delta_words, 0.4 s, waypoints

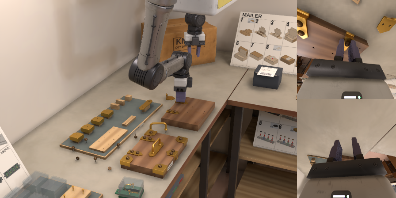R 214 701 1992, 0 100 0, 100 0 4, 30. L 134 801 1699, 1 100 -3, 17 3 98, 16. Base. Camera 1648, 0 43 90, 100 1 0

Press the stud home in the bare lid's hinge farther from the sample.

R right 0 tipaway 0 L up 11 tipaway 2 tipleft 1 B500500500
